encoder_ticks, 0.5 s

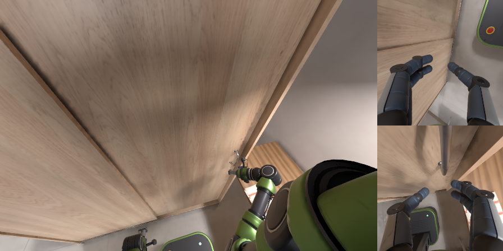R joints 51 -12 115 52 -106 47, 402 -398 1025, 56 -6 -83, -11 -99 0, 42, tips 0 -30 146, 12 29 147, -12 29 147. L joints -2 -30 89 0 -69 2, 253 217 767, 50 0 -87, -87 0 -50, 29, tips 0 24 145, 12 -22 147, -12 -23 147. Torso joints 806. Base. Head -14 46. Camera 109 -21 1814, 68 -17 -72, -25 -97 0
2626,1910,3353,2640,840,2578,42,0,-30,146,12,29,147,-12,29,147,2028,1712,3058,2049,1259,2066,29,0,24,145,12,-22,147,-12,-23,147,806,0,0,2048,1884,2569

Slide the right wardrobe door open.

2631,1918,3375,2646,819,2600,41,0,-30,146,12,29,147,-12,28,147,2028,1712,3058,2049,1259,2066,29,0,23,145,12,-22,147,-12,-22,147,806,0,0,2048,1885,2569
